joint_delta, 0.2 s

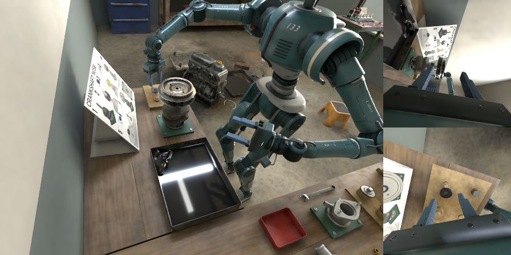R joints 85 35 -108 64 95 -70 -91, 566 -274 84, -1 -1 -100, -86 -50 2, 52. L joints -30 50 12 119 -36 29 -8, 415 266 222, 73 -68 0, -3 -2 100, 66. Torso joints 453. Base. Camera 766 667 699, -31 -64 -70, -93 34 11

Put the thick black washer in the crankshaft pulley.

R508489477527454509595500
